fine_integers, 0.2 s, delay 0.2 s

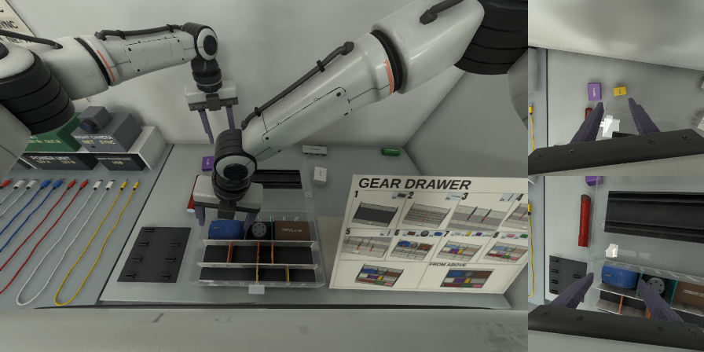R 335 103 75, 0 23 -97, -1 -97 -23, 104. L 606 139 137, 0 0 -100, 26 -96 0, 58. Base. Head 0 52. Camera 145 -1 516, 62 0 -79, 0 -100 0
33494,10286,7519,-29050,218,-47,10353,60633,13852,13678,-31132,-4191,-37,5831,0,0,0,9,9065

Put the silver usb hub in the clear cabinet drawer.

33604,10146,11031,-29038,229,-57,11418,60647,13898,13653,-31138,-4192,-32,5831,-1,0,0,27,9060
